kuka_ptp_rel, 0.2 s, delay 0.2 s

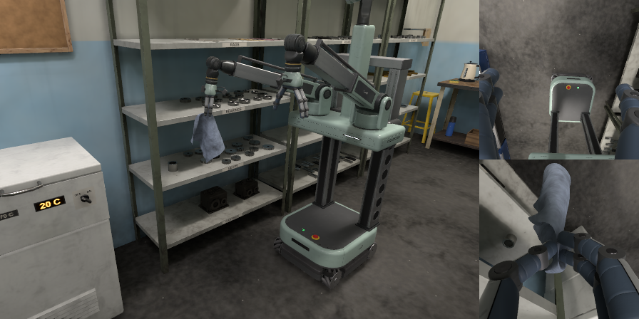R joints 15 105 252 0 -97 -69, 710 -345 1031, 13 -3 -99, 58 81 5, 0, tips 0 -10 146, 12 6 147, -12 6 147. L joints 0 115 277 0 -115 90, 683 170 1145, 0 0 -100, 0 -100 0, 126, tips 0 75 145, 12 -74 147, -12 -74 147. Torso joints 588. Camera 1621 976 1442, -60 -70 -38, -77 64 2

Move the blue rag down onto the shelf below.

R: PTP_REL {A1 0.03, A2 0.05, A3 0.3, A4 0.01, A5 -0.04, A6 -0.03}
L: PTP_REL {A1 -0.03, A2 0.10, A3 1.1, A4 0.00, A5 -0.10, A6 0.03}
